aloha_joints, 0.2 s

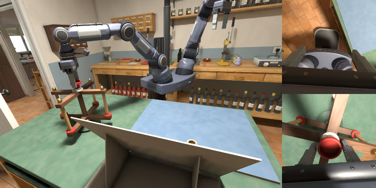R joints 82 31 -20 41 13 89 20, 59 -777 258, 0 0 -100, 90 -43 0, 60. L joints -46 27 2 60 -15 108 45, 378 -8 469, 0 0 -100, 0 -100 0, 110. Torso joints 594. Base. Camera 766 -880 459, -74 53 -42, 61 79 -7
[-0.796, 0.466, 0.037, 1.043, -0.262, 1.887, 0.782, 1.00, 1.429, 0.546, -0.348, 0.709, 0.226, 1.559, 0.350, 0.54, 0.594, 0.000, 0.000, 0.000]

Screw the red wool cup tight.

[-0.796, 0.466, 0.037, 1.043, -0.262, 1.887, 0.782, 1.00, 1.455, 0.544, -0.282, 0.705, 0.182, 1.559, -0.083, 0.54, 0.594, 0.000, 0.000, 0.000]
